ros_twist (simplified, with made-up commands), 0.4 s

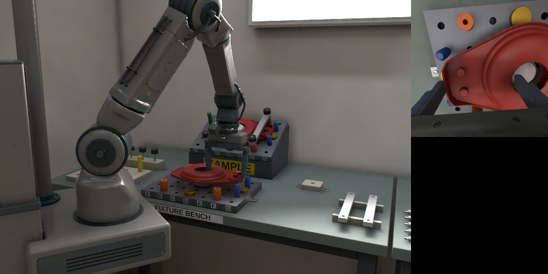R 453 127 85, -2 3 -100, -61 79 3, 106. Base. Camera -140 -925 455, 44 87 -22, 90 -45 0

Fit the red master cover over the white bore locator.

twist: {linear: {x: 0.000, y: -0.001, z: -0.038}, angular: {x: 0.00, y: 0.00, z: 0.00}}
gripper: {position: 0.096}
cmd_vel: {linear: {x: 0.000, y: 0.000}, angular: {z: 0.000}}
